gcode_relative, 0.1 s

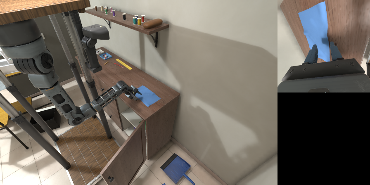R 356 518 846, 1 60 -80, 0 -80 -60, 42. Camera 1035 9 1650, -59 45 -67, 64 76 -5

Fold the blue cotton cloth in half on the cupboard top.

G91 G1 X0.0 Y-11.6 Z8.9 A1.3 B-0.1 C0.0 S82.4
